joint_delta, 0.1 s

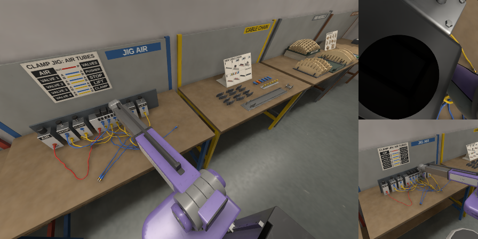R joints 0 83 286 -6 -78 108, 852 8 34, 24 49 -84, -18 -83 -53, 0, tips 17 37 102, 19 59 105, 7 32 70, -8 29 64, -17 31 56. Torso joints 708. Base. Camera 15 119 838, 51 -45 -73, -66 -75 0

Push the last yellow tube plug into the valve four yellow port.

R499500503498504516500t503512493i503482487m500500501r500500499l500500500 B500500500
